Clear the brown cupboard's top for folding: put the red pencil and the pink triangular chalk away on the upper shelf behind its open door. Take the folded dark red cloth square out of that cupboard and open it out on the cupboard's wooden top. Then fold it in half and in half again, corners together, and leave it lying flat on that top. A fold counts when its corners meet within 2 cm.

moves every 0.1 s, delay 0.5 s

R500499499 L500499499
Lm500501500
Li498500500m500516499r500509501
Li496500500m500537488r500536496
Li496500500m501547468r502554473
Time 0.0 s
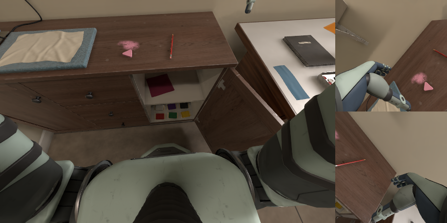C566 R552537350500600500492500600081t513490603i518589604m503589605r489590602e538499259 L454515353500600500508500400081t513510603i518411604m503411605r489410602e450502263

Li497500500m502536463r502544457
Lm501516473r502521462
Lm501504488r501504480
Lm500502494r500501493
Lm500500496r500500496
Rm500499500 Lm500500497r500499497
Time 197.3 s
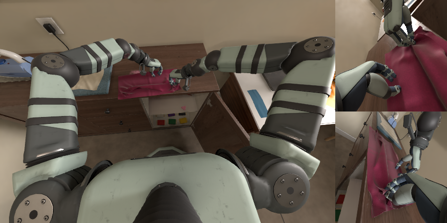C566 R510628351495600504419494558000t514539602i520547605m505545604r491536547e585547303 L484629370500600499413500450020t512477604i520445605m505444605r491466556e427555303

hold
Lm501500500
Li501500501
Lt500501501
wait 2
R500500499503500504500 Li500499500m499500500
R500500498505500507500t501508497i498494498m500496498r501499501
R501501496504500506500t500499500i499498499m500501500r501498505
R501501496t499493502i500501500m500503501r500499506 Lt500501500
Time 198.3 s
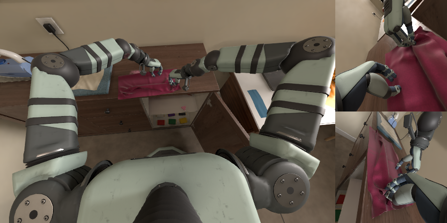C566 R509628351495600503419494558000t514539602i520547605m505545604r491536547e584547303 L484629370500600500413500450020t513477605i520445606m506445605r491466556e427555303

R501501496t499488502i500505500m500507501r500500506
R501500497t499490502i500503500m500504501r500499505
R501500496t499486502i500505500m500505501e502504500
R502501495i500502500m500501500 Le500506501
R502501495t500486501i500504500m500504500
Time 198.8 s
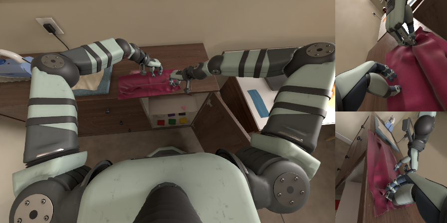C566 R509629351488599508419486558000t514538602i520547605m505546604r492535549e588550302 L484628370500600499413500450020t512477605i520445606m505445605r491466556e427555303

R502501496i500502500m500502500 Li499499499
R502501496t501486501i500504500m500505500 Lt501501499
R502502496m500503500
R502502496t501487500i500505500m500505500
R502503496t501490500i500503500m500503500 Lt500501500i500498500
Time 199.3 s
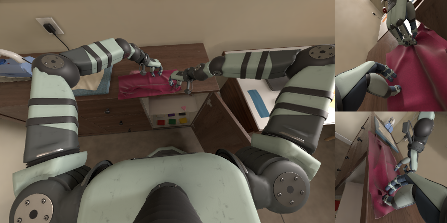C566 R510628349488599509420485557012t512528604i520552605m505552605r492533555e590551301 L484628370500600499413500450020t512477605i520445606m505445605r491466556e427556303

R503503495t501488500i500505500m500505500 Lt500495499i500501500m500502499r500500499
Rm500503500 Lt500488497i500504499m500505498r500500497
R502503497t501491501 Lt501483495i500507498m500508497
Rt501493501 Lt501487496i500506499m500506498
Rt500502501i500499500m500498500 Lt500495499i500503500m500503500r500500498
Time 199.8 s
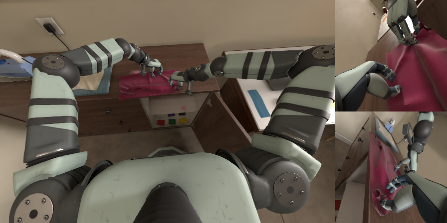C566 R510628348488599509420485557028t512517604i520558605m505558605r492533556e591550301 L484629370500600499413500450020t513477604i519444605m505445605r491466556e427556303

Rt501510500i499496500m500496499r500501498 Lt500503502i500500501m500500501r500500498
Rt501517498i499492499m500493498r500500497 Lt499506503i500499501m500499502r500500498
Rt501517497i499492499m500493498 Lt499506503r500500498
R500502499t500496501i501504501m500504501r500500502 Lr500499498
Rt499488502i501507501
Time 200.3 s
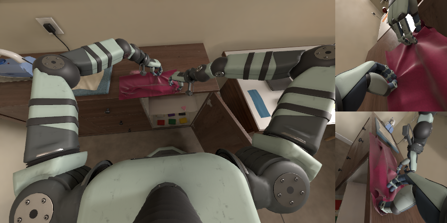C566 R511627347488599509419485557036t513513604i520562605m505561605r492533556e592550300 L484629370500600499413500450000t514462600i519449603m505452602r491466553e427557303

Rt499484503 Lt500502501r500499500
Rt499486502 L500500499r500500501
Rt500488501 Li500499501r500500502
Rt500490500 Lt500502501
Rt500491500 Lr500500502
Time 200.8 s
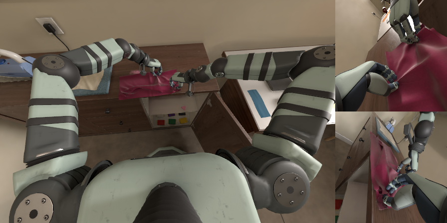C566 R511628347488599508419486557018t513527603i520557605m505557604r492534554e592550300 L484629370500600499413500450005t513468603i519449604m505451604r491466550e427556303

hold
Lr500501502
Rt501495500 Lm500500501
R501503499 Lt500503500i501498500m500498501
R501502499 Li501500500r500500502
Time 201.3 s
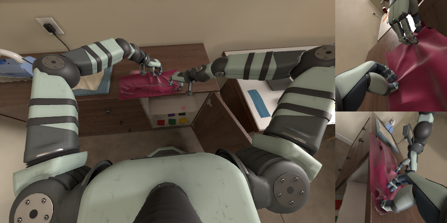C566 R511627347488599509419485557033t512516604i520562605m505561605r492534556e592550300 L484629370500600499413500450006t513469604i519449605m505451604r491465551e427556303

R501501499t501496501 L500500498t500507500i500496500m500494500
R500500499 L500500498501501500500t500504501i500499501m500497501r500500502
R500498499t500498501 L500499499t500507501i500495501m500494501
R500496499 Li500497501
R499491500t500500501 L500497499t500509500i500492500m500492500
R497486502t500504500 L499495499t500512500i500489500m500489500
R494483506499500498500 L495489498
R492484510497500495500t500504499 L489483498t500504500i500496500m500496500
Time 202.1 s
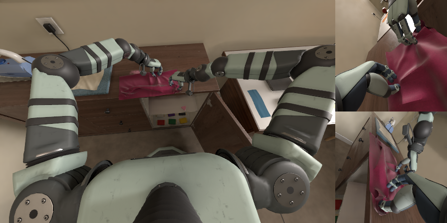C566 R511627347488599508419486558035t513514605i520562605m505561605r492534556e592550300 L484629370500600500413500451013t513473604i520448605m505448605r491466555e426556303

R490485514496499494500 L485479498
R489487515496499493500 L484478497t500499500m500501500
R491490514496500494500 L488481497t500499500
R493492510497500495500 L492485498
R496495505 L496492499
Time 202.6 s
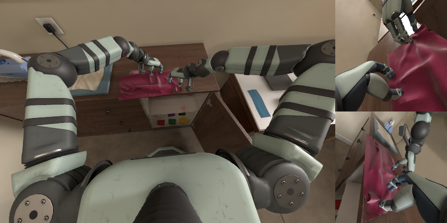C566 R509622349490599507419488558034t513515605i520562605m505561605r492534556e590547299 L483626370500600500413500451038t513486605i520436606m505435605r491466556e425555302

R499498501 L499496499
hold
hold
hold
hold
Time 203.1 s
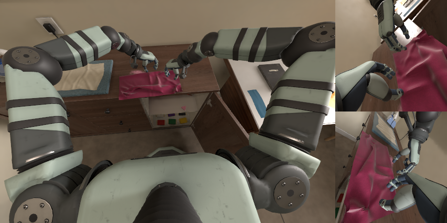C566 R506616356500600500418500557032t513517605i520562605m505561605r492534556e579540303 L477616369500600500413500451037t513485605i520436606m505436605r491466556e421549299

L499500499
hold
L499500499
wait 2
R499500502500501500500t499501500i500499500m500499500 L494499498500499500500t500499500i500502500m500501500
R499501505t499504500i500495500m500496500 L488499496500497500500t500495500i500505500m500505500
R499501510500502500500t500505500m500495500 L477500495500494500500t500492500i500506500m500508500
R500502514500503500500t500506500i500494500m500494500 L469500494500492500500t500490500i500506500m500506500
R500502518500503500500t500508500i500494500m500493500 L461499494500491500500t500489500i500508500m500507500
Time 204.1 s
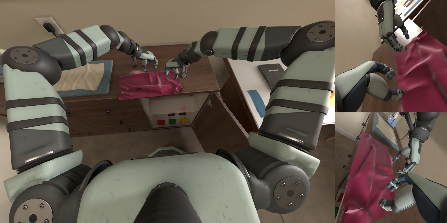C566 R506617356500600500418500557032t513517605i520562605m505561605r492534556e578540303 L476616369500600500413500451037t513485605i520436606m505436605r491466556e421549299

R500502519500503500500t500504500i500494500 L459498494500490500500t500496500i500506500m500505500e474502486
R499502518500503501500t500504500i500494500m500495500 L459500494500490500500t500496500i500506500m500506500e475504486
R499503518500504501500t500504500i500494500m500495500 L461502492499490500500t500496500i500506500m500506500e478504486
R500505516t500505500i500494500m500495500 L464505493499491500500i500506500m500506500
R502508514500502500500t500505500i500494500m500495500 L467509495500492500500t500495500i500506500m500506500
